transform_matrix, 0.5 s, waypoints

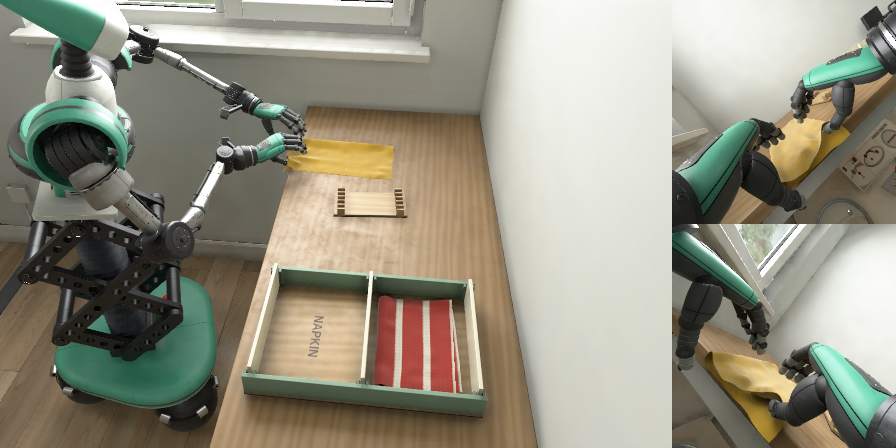R 563 89 37, 74 15 -66, 65 13 75, 40, tips 15 19 125, 21 74 126, 4 75 125, -12 75 121, -28 77 109. L 560 185 33, 44 -38 -81, -62 53 -58, 86, tips 15 4 124, 21 -98 125, 4 -97 125, -13 -98 121, -27 -96 106. Base. Camera 341 -1290 975, 19 73 -66, 97 -24 0
right matrix: -0.195 0.648 0.736 0.563 0.981 0.128 0.147 0.089 0.001 0.750 -0.661 0.037; gripper: 0.040; thumb: 0.015 0.019 0.125; index: 0.021 0.074 0.126; middle: 0.004 0.075 0.125; ring: -0.012 0.075 0.121; little: -0.028 0.077 0.109
left matrix: -0.649 -0.620 0.441 0.560 -0.761 0.528 -0.377 0.185 0.001 -0.580 -0.814 0.033; gripper: 0.086; thumb: 0.015 0.004 0.124; index: 0.021 -0.098 0.125; middle: 0.004 -0.097 0.125; ring: -0.013 -0.098 0.121; little: -0.027 -0.096 0.106
base: 0.000 0.000 0.000

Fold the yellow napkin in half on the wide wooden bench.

right matrix: -0.195 0.648 0.736 0.560 0.981 0.128 0.147 0.087 0.001 0.750 -0.661 0.032; gripper: 0.027; thumb: 0.015 0.026 0.124; index: 0.021 0.067 0.125; middle: 0.004 0.068 0.125; ring: -0.012 0.067 0.121; little: -0.028 0.069 0.109
left thumb: 0.015 0.004 0.125; index: 0.021 -0.097 0.125; ring: -0.013 -0.097 0.121; little: -0.028 -0.098 0.106
